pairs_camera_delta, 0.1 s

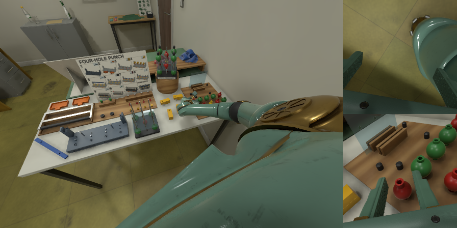R 159 -105 836, 41 -38 83, 89 35 -29, 39. L -293 611 366, 0 63 78, 79 -48 39, 110. Base. Head -38 51. Camera 1418, 0 -63 -78

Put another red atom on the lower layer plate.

R: position x=+0 y=+12 z=+13 rotation rx=+0.0 ry=-0.1 rz=+0.0 | L: position x=+0 y=+0 z=+0 | head pan=+0.1 tilt=+0.0
